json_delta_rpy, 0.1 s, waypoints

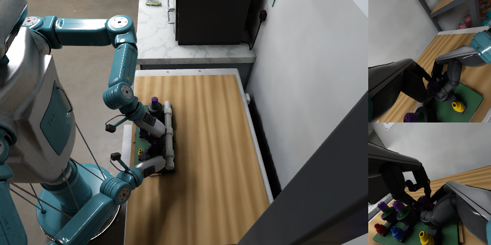R 479 -100 96, 2 91 -42, 100 -2 0, 7, tips 15 31 123, 15 63 125, 7 44 67. L 480 -99 126, -1 0 -100, -96 27 0, 7, tips 8 -31 123, 17 -63 125, 7 -44 66. Base. Camera 526 -589 900, 6 60 -80, 100 -6 3

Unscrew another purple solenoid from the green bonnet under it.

{"right": {"position": {"x": 0.6, "y": -2.4, "z": -0.1}, "rotation": {"roll": -0.1, "pitch": 0.0, "yaw": -0.3}, "grip": 0.00, "thumb": {"thumb_x": 5.6, "thumb_y": 38.6, "thumb_z": -19.8}, "index": {"index_x": 9.0, "index_y": -41.7, "index_z": -24.3}, "middle": {"middle_x": 0.0, "middle_y": 0.0, "middle_z": -4.0}}, "left": {"position": {"x": 0.7, "y": 2.4, "z": 0.9}, "rotation": {"roll": 0.1, "pitch": -0.1, "yaw": 40.6}, "grip": 0.00, "thumb": {"thumb_x": 15.8, "thumb_y": -41.3, "thumb_z": -21.6}, "index": {"index_x": 7.2, "index_y": 40.3, "index_z": -22.9}, "middle": {"middle_x": 0.0, "middle_y": -1.0, "middle_z": -3.1}}, "base": {"forward": -0.5, "left": 0.4, "turn_left": 0.0}}
